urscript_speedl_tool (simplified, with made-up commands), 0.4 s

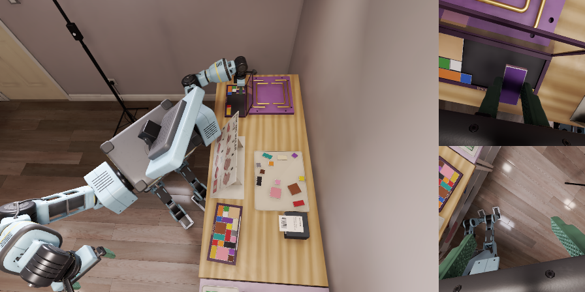R -438 780 42, 0 100 0, -73 0 -69, 110. L 53 1153 1092, 0 100 -1, -4 -1 -100, 28. Base. Camera 1310, -6 86 51, 100 7 0

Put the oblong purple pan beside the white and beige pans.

right: speedl(in_tool([0.000, 0.000, 0.000, 0.00, 0.00, 0.00]), a=5)
right: rq_move(0)
left: speedl(in_tool([-0.054, -0.160, 0.161, 0.01, 0.00, 0.05]), a=5)
left: rq_move(200)
set_base([0.000, 0.000, 0.000])
